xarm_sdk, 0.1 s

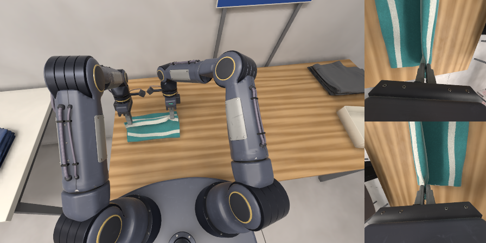R 495 -22 107, -34 0 -94, 94 -3 -34, 4. L 491 186 107, -34 1 -94, -94 3 34, 4. Base. Head -8 58. Camera 43 -9 778, 52 -7 -85, -14 -99 0
right.set_servo_cartesian([495.4, -21.9, 106.6, -159.9, 0.4, 88.3])
right.set_gripper_position(31)
left.set_servo_cartesian([490.7, 185.9, 106.5, 160.3, 0.0, -91.9])
left.set_gripper_position(31)
base.move(0.0, 0.0, 0.0)
head.move(-8.0, 58.0)

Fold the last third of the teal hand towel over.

right.set_servo_cartesian([513.9, -23.1, 93.6, -157.9, 0.2, 88.4])
right.set_gripper_position(0)
left.set_servo_cartesian([508.3, 184.8, 93.5, 157.7, -0.2, -91.9])
left.set_gripper_position(0)
